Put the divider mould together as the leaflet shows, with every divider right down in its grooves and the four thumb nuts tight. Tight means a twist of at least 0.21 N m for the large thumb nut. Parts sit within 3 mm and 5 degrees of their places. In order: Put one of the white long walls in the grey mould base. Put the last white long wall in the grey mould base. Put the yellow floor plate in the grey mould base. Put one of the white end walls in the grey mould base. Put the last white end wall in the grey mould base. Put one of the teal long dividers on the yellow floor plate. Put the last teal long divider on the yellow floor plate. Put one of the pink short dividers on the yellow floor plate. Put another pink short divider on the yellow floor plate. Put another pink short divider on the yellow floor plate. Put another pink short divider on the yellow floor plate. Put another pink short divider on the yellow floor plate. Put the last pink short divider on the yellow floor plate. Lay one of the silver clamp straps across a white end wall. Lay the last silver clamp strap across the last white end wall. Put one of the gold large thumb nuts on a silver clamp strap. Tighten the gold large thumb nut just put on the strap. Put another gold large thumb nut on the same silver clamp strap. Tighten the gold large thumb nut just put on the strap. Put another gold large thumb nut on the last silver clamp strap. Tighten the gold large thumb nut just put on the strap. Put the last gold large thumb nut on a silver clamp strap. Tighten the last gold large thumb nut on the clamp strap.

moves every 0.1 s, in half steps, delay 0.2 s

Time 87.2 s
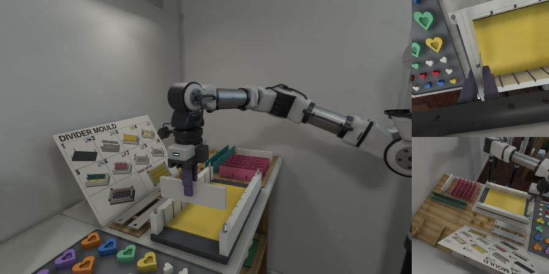C514 R489566376500600500541500591011e558516433

R499526496
R500522500
R500516502
hold
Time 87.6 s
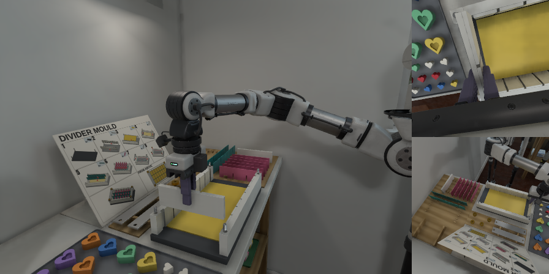C514 R488571375500600500541500591011e557519433

hold
hold
R502504500
R502508500
R502510500502502500500
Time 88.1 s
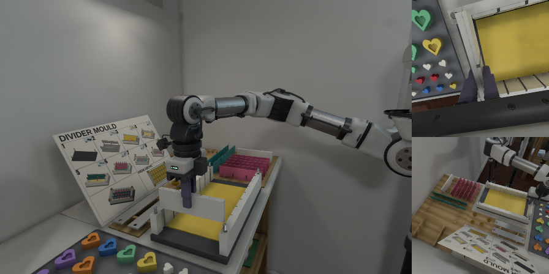C514 R488573375499600500541500591011e557519434

R502508500
R500508498500500500500
R500508500
R498506500
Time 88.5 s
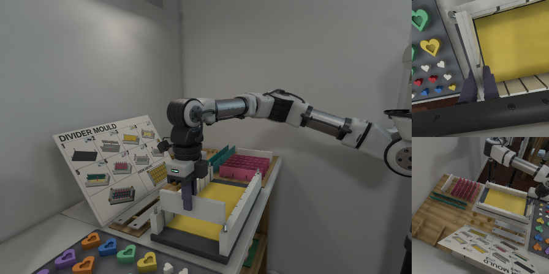C514 R489574375500600501542499591011e557520434

R500504498
R500502498
hold
R500500500
